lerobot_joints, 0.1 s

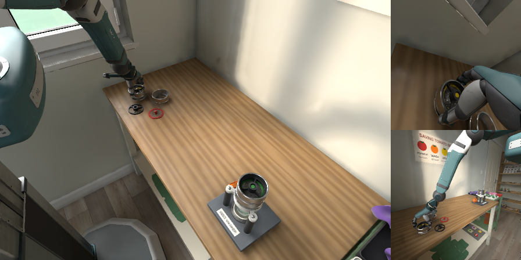R joints -55 95 61 -14 0, 402 522 33, 0 0 -100, 57 82 0, 77, tips 15 -1 125, 21 91 125, 4 91 125. Torso joints 938. Camera 259 -436 718, 30 62 -72, 90 -43 0
{"j1.pos": -55.4, "j2.pos": 95.4, "j3.pos": 61.2, "j4.pos": -13.6, "j5.pos": 0.0, "grip.pos": 80, "thumb_x.pos": 15.3, "thumb_y.pos": -0.8, "thumb_z.pos": 124.6, "index_x.pos": 21.2, "index_y.pos": 90.7, "index_z.pos": 125.5, "middle_x.pos": 4.1, "middle_y.pos": 91.4, "middle_z.pos": 125.3, "t1.pos": 937.7}

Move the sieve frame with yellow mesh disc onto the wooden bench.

{"j1.pos": -55.4, "j2.pos": 95.4, "j3.pos": 61.2, "j4.pos": -13.6, "j5.pos": 0.0, "grip.pos": 62, "thumb_x.pos": 16.1, "thumb_y.pos": 28.8, "thumb_z.pos": 123.7, "index_x.pos": 20.3, "index_y.pos": 71.5, "index_z.pos": 124.6, "middle_x.pos": 4.1, "middle_y.pos": 82.4, "middle_z.pos": 124.3, "t1.pos": 937.7}
